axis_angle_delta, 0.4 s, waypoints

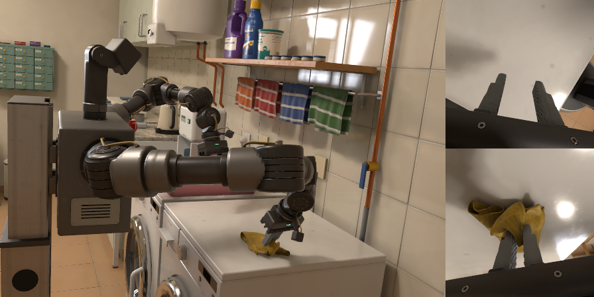R 539 -168 888, -10 52 -85, -98 -19 0, 11. L 502 200 995, 13 -35 -93, -93 -36 0, 40. Base. Camera -50 -1242 1375, 36 92 -18, 93 -35 8

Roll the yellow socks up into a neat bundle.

right position: 0.0 -0.1 0.0; gripper: 2.5
left position: 0.0 0.0 0.0
base: 0.0 0.0 0.0
